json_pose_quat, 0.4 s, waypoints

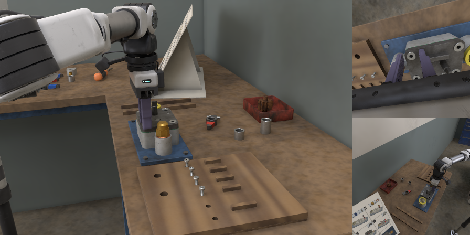R 509 -40 75, 0 0 -100, 0 100 0, 31. Base. Camera 400 -822 383, 21 91 -36, 97 -24 -3
{"arm": {"position": [0.509, -0.040, 0.075], "rotation": [0.000, 0.000, 1.000, 0.000], "gripper": 0.031}, "base": [0.000, 0.000, 0.000]}

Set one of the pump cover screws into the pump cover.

{"arm": {"gripper": 0.027}}
